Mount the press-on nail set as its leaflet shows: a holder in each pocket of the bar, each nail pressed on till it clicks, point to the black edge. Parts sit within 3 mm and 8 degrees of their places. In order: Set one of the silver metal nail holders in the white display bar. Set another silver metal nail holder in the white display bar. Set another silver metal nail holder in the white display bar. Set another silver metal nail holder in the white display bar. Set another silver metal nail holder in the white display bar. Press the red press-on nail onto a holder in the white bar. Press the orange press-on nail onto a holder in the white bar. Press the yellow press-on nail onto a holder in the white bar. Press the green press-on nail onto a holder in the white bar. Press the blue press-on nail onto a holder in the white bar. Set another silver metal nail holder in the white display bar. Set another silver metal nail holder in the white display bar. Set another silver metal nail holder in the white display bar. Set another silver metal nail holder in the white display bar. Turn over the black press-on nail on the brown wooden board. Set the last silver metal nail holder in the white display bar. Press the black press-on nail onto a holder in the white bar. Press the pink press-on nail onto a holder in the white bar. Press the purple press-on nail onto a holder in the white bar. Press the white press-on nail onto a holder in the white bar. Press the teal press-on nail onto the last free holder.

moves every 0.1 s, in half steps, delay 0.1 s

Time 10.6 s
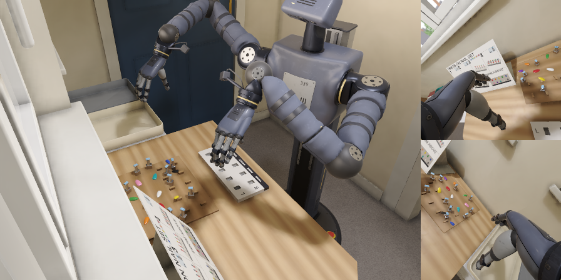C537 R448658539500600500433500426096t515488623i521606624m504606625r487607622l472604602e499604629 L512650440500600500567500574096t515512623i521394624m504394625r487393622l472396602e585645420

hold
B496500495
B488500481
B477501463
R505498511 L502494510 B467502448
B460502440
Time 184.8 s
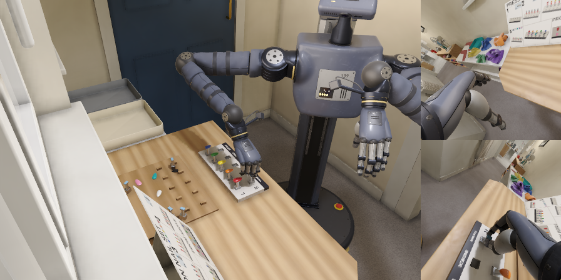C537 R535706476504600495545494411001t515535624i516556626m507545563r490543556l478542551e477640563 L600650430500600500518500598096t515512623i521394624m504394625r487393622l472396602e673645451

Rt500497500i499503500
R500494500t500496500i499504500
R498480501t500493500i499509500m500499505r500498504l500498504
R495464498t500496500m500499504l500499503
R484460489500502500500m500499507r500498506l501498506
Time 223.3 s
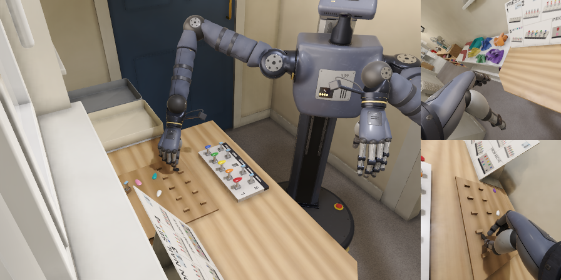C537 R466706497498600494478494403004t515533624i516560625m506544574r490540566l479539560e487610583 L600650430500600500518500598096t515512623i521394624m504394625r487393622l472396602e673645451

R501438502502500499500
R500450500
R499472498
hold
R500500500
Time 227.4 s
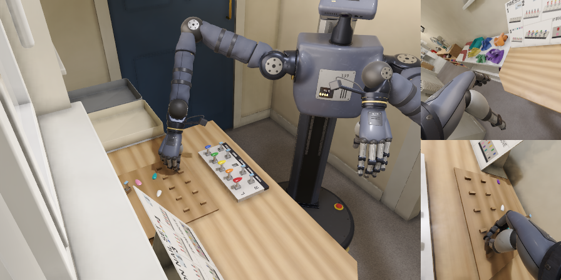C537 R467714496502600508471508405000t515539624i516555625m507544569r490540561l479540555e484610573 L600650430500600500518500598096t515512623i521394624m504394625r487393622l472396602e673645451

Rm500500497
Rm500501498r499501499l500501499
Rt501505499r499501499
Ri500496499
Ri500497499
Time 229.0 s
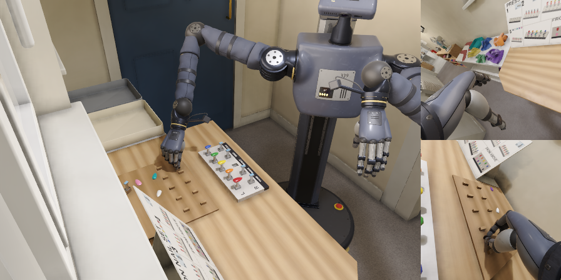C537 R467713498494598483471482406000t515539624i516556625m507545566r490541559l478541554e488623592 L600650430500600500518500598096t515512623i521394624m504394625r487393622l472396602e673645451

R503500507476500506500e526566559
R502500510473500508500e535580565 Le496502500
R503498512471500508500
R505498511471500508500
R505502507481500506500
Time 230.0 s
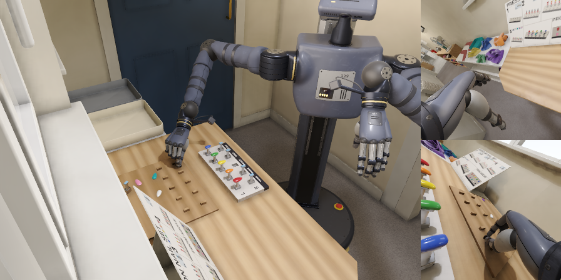C537 R468713501488591459473458413000t515540624i516556625m507544567r490541559l478541554e499644610 L600650430500600500518500598096t515512623i521394624m504394625r487393622l472396602e673646451

hold
R496498495505512496500
R492494491509526492500
R490496487511532491500
R490498487511534491500
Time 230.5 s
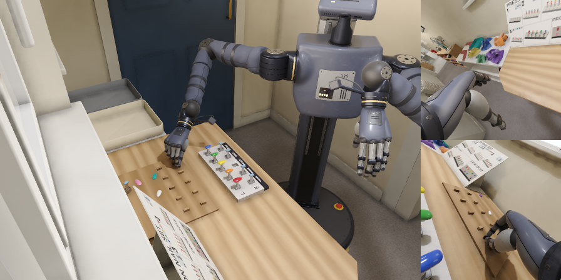C537 R467713500487593467458465417000t515540624i516556625m507544567r490541559l478541554e498644608 L600650430500600500518500598096t515512623i521394624m504394625r487393622l472396602e673646451

R492496486511532491500
R493496488513532490500
R491498489513532490500
R488502488511532491500
R487500486511532491500
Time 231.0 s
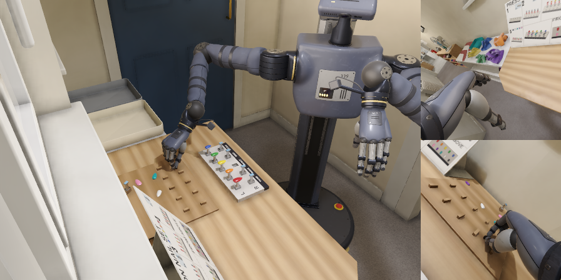C537 R464713497488598481431478431000t515540624i516556625m507544567r490541559l478541554e492646600 L600650430500600500518500598096t515512623i521394624m504394625r487393622l472396602e673646451

R488500488513534490500
R488500488513534490500
R488498488511532491500
R488498488511532491500
R488500488511530491500
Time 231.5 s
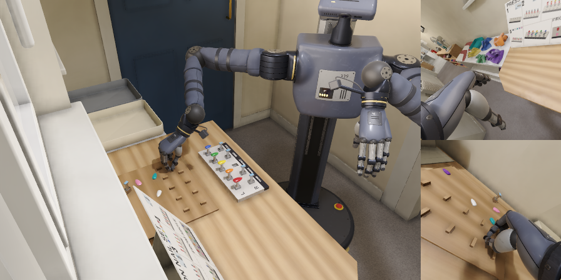C537 R461713495494600495411493455000t515540624i516556625m507544567r490541559l478541554e484644587 L600650430500600500518500598096t515512623i521394624m504394625r487393622l472396602e673646451

R494504492508518494500
R498506496
hold
hold
R501502502
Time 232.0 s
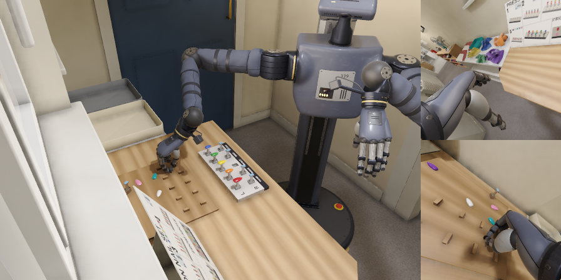C537 R460713494497600499408497462000t515540624i516556625m507544567r490541559l478541554e482643582 L600650430500600500518500598096t515512623i521394624m504394625r487393622l472396602e673646451

hold
Rt499501499
Rt500501500i500499500
Rt500499500i500501500
R501502502t500498500i500502500
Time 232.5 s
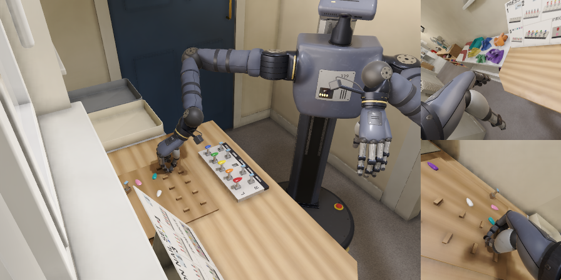C537 R460713494497600499408497462000t515540624i516557625m507544567r490541559l478541554e482643582 L600650430500600500518500598096t515512623i521394624m504394625r487393622l472396602e673646451

hold
hold
R498500501501500497500
R496500500507500486500
R495498498512500473500
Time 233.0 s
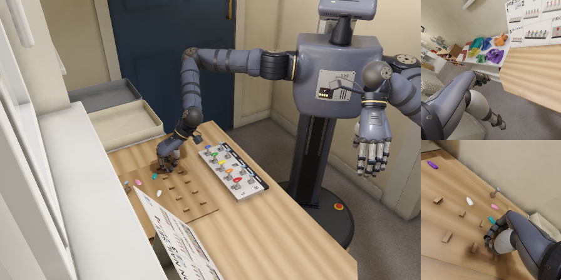C537 R460714494502600501408502462000t514538623i516558625m507544567r490541559l478541554e482643581 L600650430500600500518500598096t515512623i521394624m504394625r487393622l472396602e673646451

R494498496515500465500
R494500496513500466500
R497500497508500479500
hold
hold
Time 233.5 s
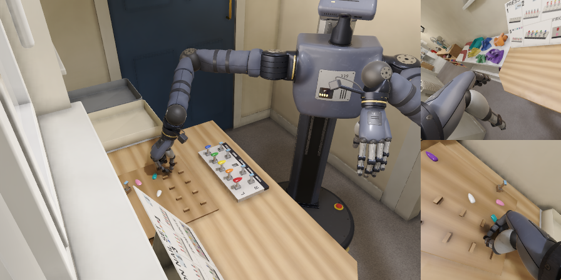C537 R460713494524597510411526463000t514538623i516557625m507544567r490541559l478541554e480642577 L600650430500600500518500598096t515512623i521394624m504394625r487393622l472396602e673646451

R500498500i499501500
R498492501500498500500
R497480499497488499500t501498500m500500501r500500501l500500501
R499474498493474499500m500499503r500500502l501499503
R503480501487448495500t500497501i500501501m500499504r500500503l501499503e513514534
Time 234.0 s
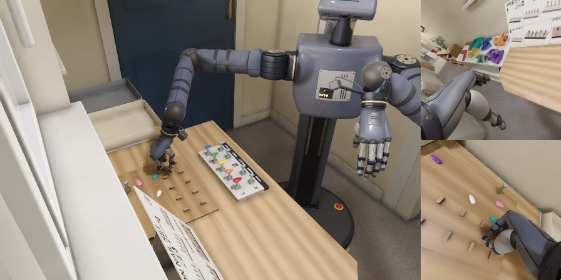C537 R459710493524597510415526454000t515537623i516558625m507543569r490541560l478541555e481642579 L600650430500600500518500598096t515512623i521394624m504394625r487393622l472396602e673646451

R503488501482424493500r500501503l501498503e515518539
R500494500479416492500m500500502r500500502l500499503e512518527
R498496501480418494500m499500502r500500502l500500502
R498496501480420494500
R500496500482420493500m500501502r500500502
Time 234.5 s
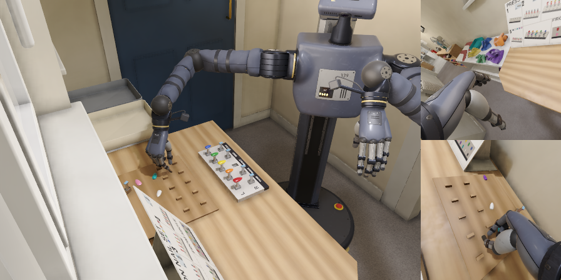C537 R459708494522597510472517405001t515534624i516559626m506543573r490541564l478539559e483646585 L600650430500600500518500598096t515512623i521394624m504394625r487393622l472396602e673645451

R500496500481416491500r500499501
R500494500479412492500r500499501
R500494500479410492500
R500494500479408492500
R499494498479408492500
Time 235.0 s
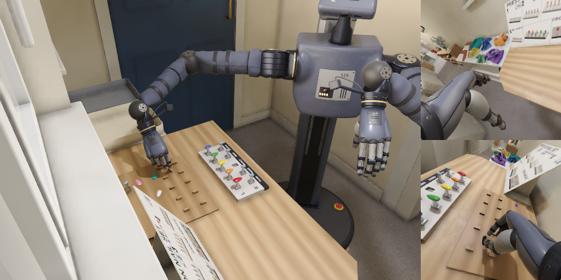C537 R459707494521597510552498415002t515534624i516559626m507544574r490540566l478539559e478640568 L600650430500600500518500598096t515512623i521394624m504394625r487393622l472396602e673645451

R501494497480408494500
R504496498482408493500e499504393 Le501500502
R504498500483408492500
R503500503483406490500
R501494497481406491500
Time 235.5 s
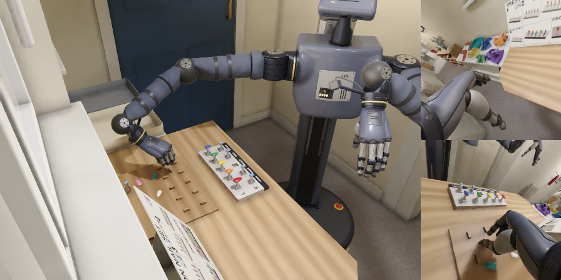C537 R459705493520598509597482486002t515534624i516559626m507544574r490540566l478539559e478640540 L600650430500600500518500598096t515512623i521394624m504394625r487393622l472396602e673645451

R502494499484414494500e519502424
R503492501489428496500e516482443
R502490504492444497500e516468456 Le500498500
R499492503495468498500e510476478
hold
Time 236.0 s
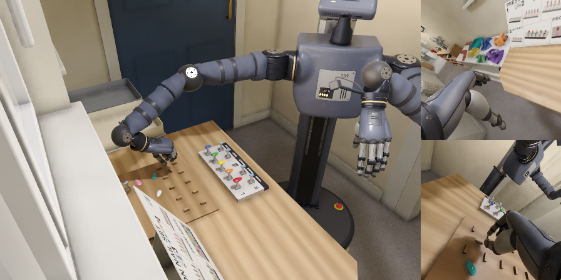C537 R459703493519598509587479545002t515534624i516559626m507544574r490540566l478539559e482636526 L600650430500600500518500598096t515512623i521394624m504394625r487393622l472396602e673645451

hold
hold
R501512502
R501526502502498499500
R502532499e504528494 Le498500501
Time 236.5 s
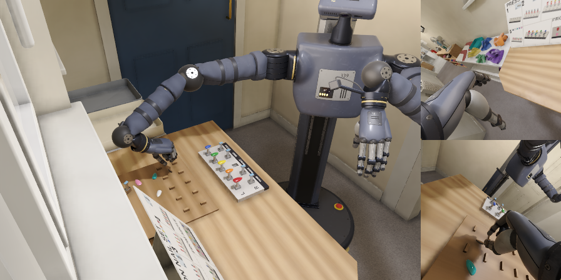C537 R459706494519598510586479546002t515534624i516559626m507544574r490540566l478539559e482638524 L600650430500600500518500598096t515512623i521394624m504394625r487393622l472396602e673645451

R502534499501498502500e502528499
R500530500e503524497
R500524500e504520494
R500514500
hold
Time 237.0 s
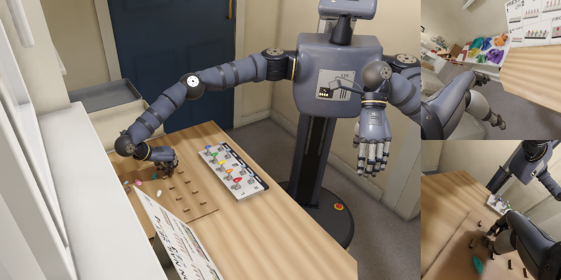C537 R459713493518598510586479546001t515535624i516559626m507544574r490540566l478539559e483644523 L600650430500600500518500598096t515512623i521394624m504394625r487393622l472396602e673645451

hold
Rt500504500i500495500
R500502500i500494500
Rt500505500i501494500
Rt500504500i501495499
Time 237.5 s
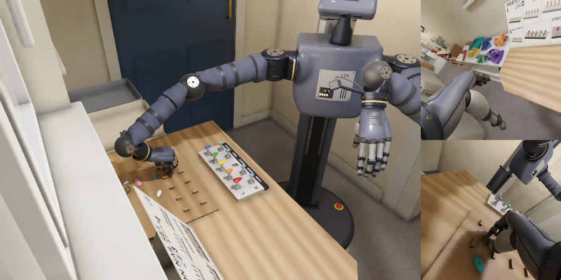C537 R459713493518598510586479546000t515538624i516555626m507544574r490540566l478539559e483644523 L600650430500600500518500598096t515512623i521394624m504394625r487393622l472396602e673645451

Rt500502499
Rt501504498i501494498m500500498r500500498l501500498
R501502502498500501500m500500497r500500497
R502500505492500512500t501506498i501493498m500500497r500500497l500500497e479482551
R505500507485500526500m500500497r500500497
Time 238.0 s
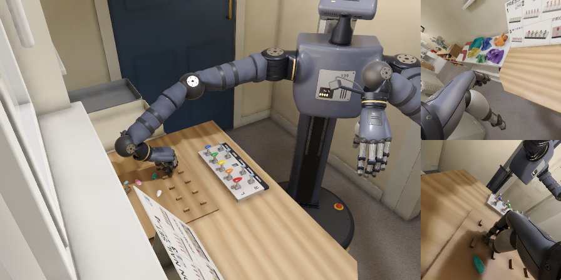C537 R459713494514599508587483547000t515539624i517553626m507544571r490540563l479540557e481642528 L600651430500600500518500598096t515512623i521394624m504394625r487393622l472396602e673645451

R508500508481500532500
R510500507481500532500m500500497r500501498l500501498
R509502505484500529500
R509502505485500526500
R509504505484500524500
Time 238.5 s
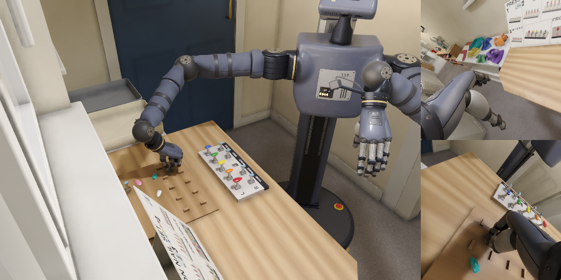C537 R461713494485599493587517547000t515539624i517552626m507544568r490541560l478540554e477637550 L600650430500600500518500598096t515512623i521394624m504394625r487393622l472396602e673645451

R510504507484500524500
R510504507485500526500
R510504507485500526500
R509504505485500526500
R509504505485500526500
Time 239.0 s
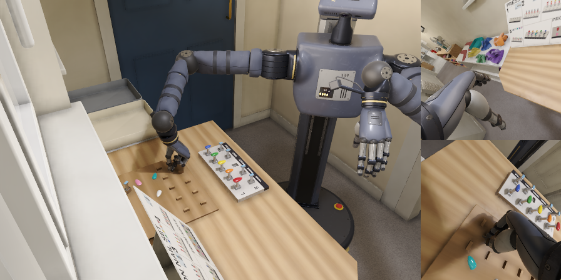C537 R462713495461590479579544543000t515538624i517552626m507544567r490541560l478541554e478638565 L600650430500600500518500598096t515512623i521394624m504394625r487393622l472396602e673645451

R509504505486500523500
R510502507486500523500
R510502507487500525500i500496499
R509502505486500523500
R506500504490500513500i501495498
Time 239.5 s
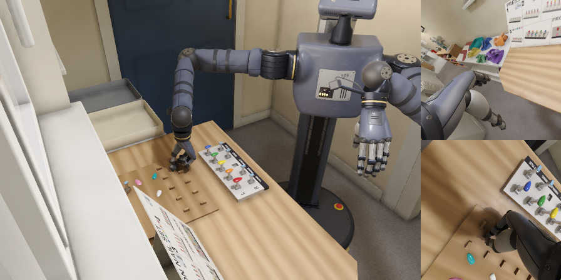C537 R464713496441574468566567535000t515539624i516552626m507544567r490541560l478541554e480640574 L600650430500600500518500598096t515512623i521394624m504394625r487393622l472396602e673645451

hold
R500500500
hold
hold
R503502501502500499500
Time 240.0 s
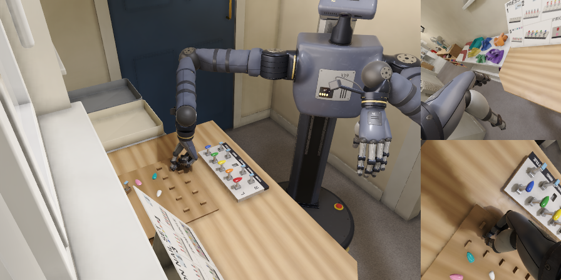C537 R464713496440573467565568535000t515539624i517552626m507544567r490541560l478541554e480640575 L600650430500600500518500598096t515512623i521394624m504394625r487393622l472396602e673645451

R503502501505500496500
R503502501511500484500
R503500501515500474500
R503500501516500471500
R500500500515500474500
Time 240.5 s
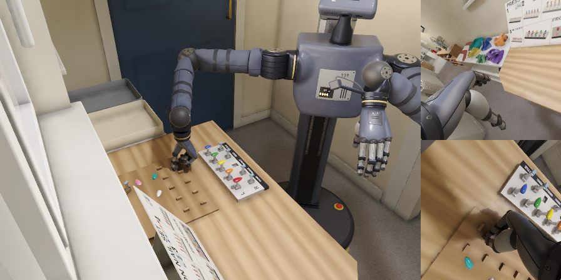C537 R466713497453585475574553540000t516540624i517552625m507544567r490541560l478541554e479639571 L600650430500600500518500598096t515512623i521394624m504394625r487393622l472396602e673645451

R500500500513500475500
R500500500514500477500t500503500
R500500500514500477500t500504499i501496499
R503500501514500477500
R503502501514500477500
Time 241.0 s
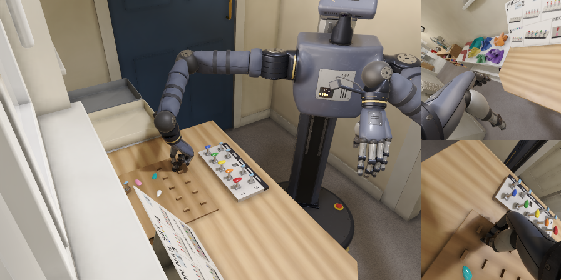C537 R467713498474596486584529545000t515539624i517551625m507544567r490541560l478541554e477638562 L600650430500600500518500598096t515512623i521394624m504394625r487393622l472396602e673645451

R501502502512500477500
R501504502509500485500
hold
hold
R499500503
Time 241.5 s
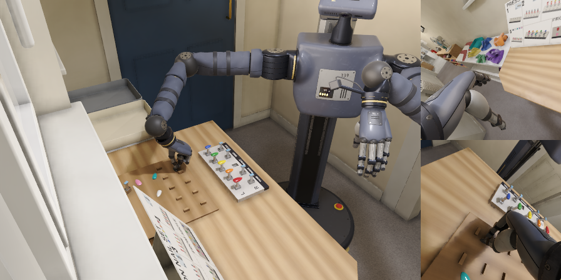C537 R467713498485598491587518547000t515539624i517551625m507544567r490541560l478541554e477638557 L600650430500600500518500598096t515512623i521394624m504394625r487393622l472396602e673645451

R498492501
R495476498
R495462498503500497500
R492462497509500485500
R490466493514500477500
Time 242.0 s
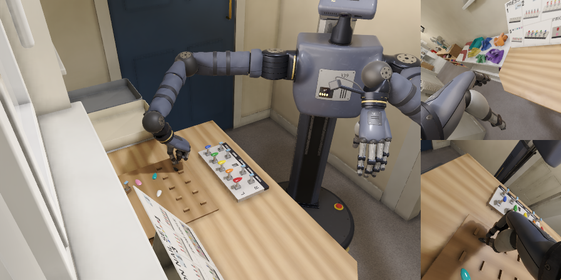C537 R466706498490599494587512547000t515540624i517551625m507544567r490541560l478541554e477637555 L600650430500600500518500598096t515512623i521394624m504394625r487393622l472396602e673645451

R492466492511500480500
R493464494506500489500e501488478 Le502500499
R497474497
hold
R501500502
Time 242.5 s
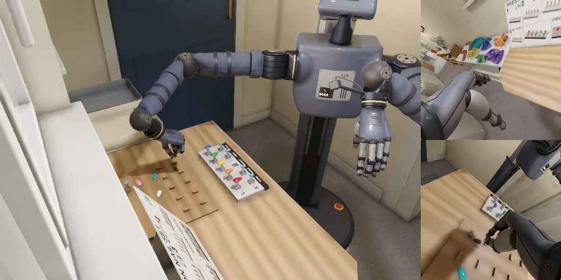C537 R465699497500600500588500548000t515540624i517551625m507544567r490541560l478541554e477635550 L600650430500600500518500598096t515512623i521394624m504394625r487393622l472396602e673645451

hold
hold
hold
R497486497t500503499i500497499
R490474493500504500500t500497500i499504500m500500503r500500502l500500502
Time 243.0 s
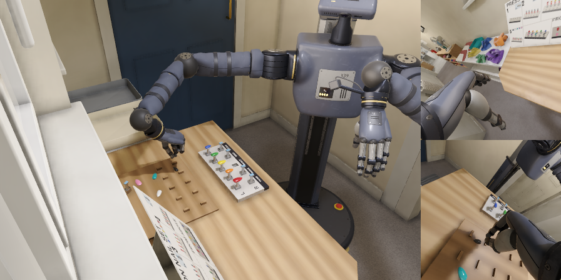C537 R465698496500600500588500548000t515540624i517551625m507544567r490541560l478541554e477635550 L600650430500600500518500598096t515512623i521394624m504394625r487393622l472396602e673645451

R480474485500522500500t500490500i498512500m500500506
R471482478500544500500t500488501i498517501m500500506r500500502l501498504
R470490476500562500500t500491500i499511500m500500502r500500502
R476494480500572500500m500500501r500500502l501499503
R480494485500576500500r500500502
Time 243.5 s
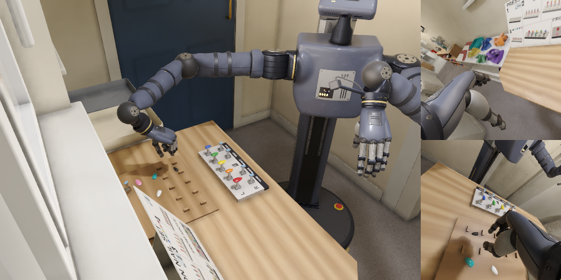C537 R458694491500600500600500505012t515528624i515566625m507544573r490541564l479539559e477635549 L600651430500600500518500598096t515512623i521394624m504394625r487393622l472396602e673645451

R481494487500578500500r500500502
R482496488498578501500
R482498488498576501500r500499501
R484498488500576500500
R484498488500576500500
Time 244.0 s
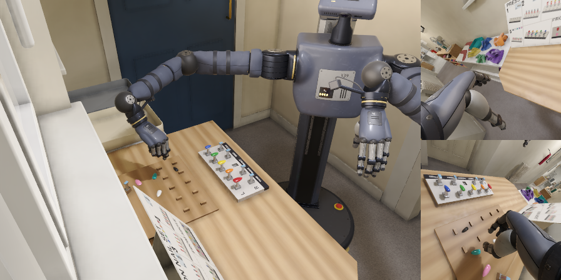C537 R453693488501600501577500436012t515527624i515566625m507544574r490540566l479539560e477637562 L600650430500600500518500598096t515512623i521394624m504394625r487393622l472396602e673645451

R483498486499576503500
R483500486499576503500e510516552
R484500488498576501500e512516547
R482500488498576501500e509512540
R483500486498576501500e509510531
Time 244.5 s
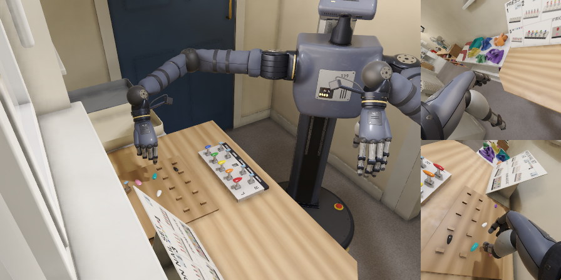C537 R448693484500600500515500401012t515527624i515566625m507544574r490540566l479539560e480641576 L600650430500600500518500598096t515512623i521394624m504394625r487393622l472396602e673645451

R483502486500578500500
R482500484500578500500
R483502486501576502500
R483500486501576502500
R482500484500578500500
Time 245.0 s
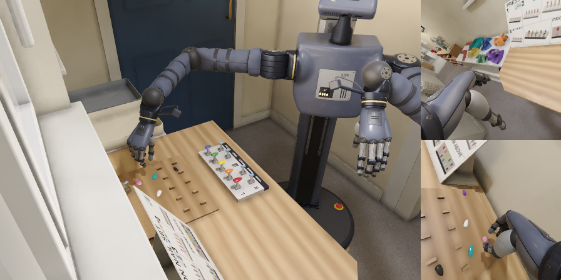C537 R443693480500600500445500416012t515527624i515566625m507544574r490540566l479539560e480640577 L600650430500600500518500598096t515512623i521394624m504394625r487393622l472396602e673645451

R482502484500578500500
R484502483501576502500
R483500486501578502500
R481500487500578500500
R480502485502578499500
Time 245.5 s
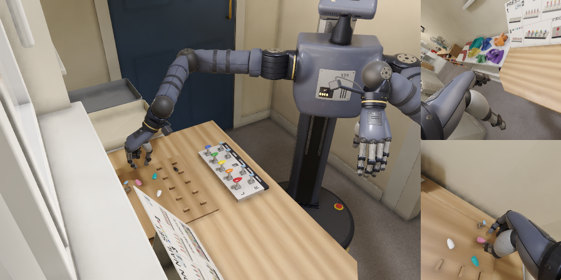C537 R437693476500600499403500475012t515527624i515566625m507544574r490540566l479539560e477637563 L600650430500600500518500598096t515512623i521394624m504394625r487393622l472396602e673645451

R482502484503578501500
R482502484503578501500e505486406 Le500502500
R478504484502574499500e509488402
R468508477500564500500e517490399
R464516472502548499500e522500401
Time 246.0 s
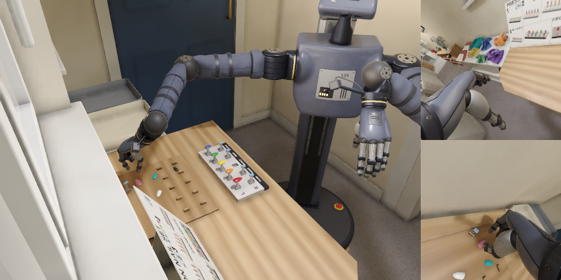C537 R431695471500600499409500542012t515527624i515566625m507544574r490540566l479539560e479634537 L600650430500600500518500598096t515512623i521394624m504394625r487393622l472396602e673645451

R472520477503526501500
R486526489501508502500
R495516498
R498504501
hold
